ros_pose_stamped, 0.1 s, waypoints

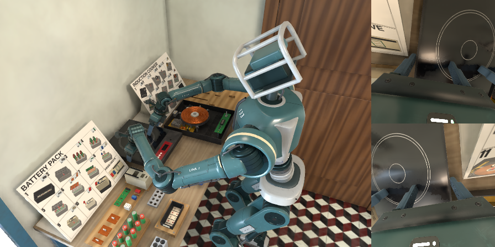R 626 -68 854, 33 18 -93, 6 -98 -17, 82. L 625 125 854, 33 -18 -93, -5 -98 17, 82. Base. Camera -57 912 1856, 34 -69 -64, -91 -41 -4
right_pose: {position: {x: 0.6257, y: -0.0682, z: 0.8543}, orientation: {x: -0.981, y: -0.014, z: -0.169, w: 0.091}}
right_gripper: {position: 0.0818}
left_pose: {position: {x: 0.6250, y: 0.1254, z: 0.8544}, orientation: {x: 0.982, y: -0.009, z: 0.168, w: 0.089}}
left_gripper: {position: 0.0820}
base: {forward: 0.0000, left: 0.0000, turn_left: 0.000}

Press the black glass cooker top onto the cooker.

right_pose: {position: {x: 0.6234, y: -0.0566, z: 0.8862}, orientation: {x: -0.980, y: -0.022, z: -0.172, w: 0.102}}
right_gripper: {position: 0.0801}
left_pose: {position: {x: 0.6234, y: 0.1146, z: 0.8872}, orientation: {x: 0.980, y: -0.014, z: 0.172, w: 0.102}}
left_gripper: {position: 0.0800}
base: {forward: -0.0001, left: -0.0005, turn_left: 0.000}
